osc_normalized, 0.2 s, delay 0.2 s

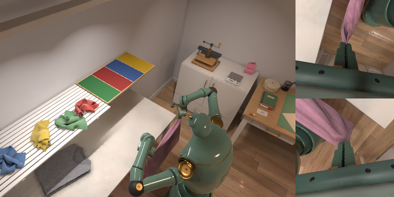R 390 -245 949, 0 -1 -100, 73 -69 1, 2. L 374 258 989, 0 0 -100, -98 -20 0, 2. Base. Camera -10 904 2302, 39 -60 -70, -79 -60 8

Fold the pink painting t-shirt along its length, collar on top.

[0.028, -0.004, -0.047, 0.002, -0.014, 0.000, 0.97, 0.046, -0.004, -0.084, 0.002, -0.028, -0.013, 0.97, 0.000, 0.000, 0.000]
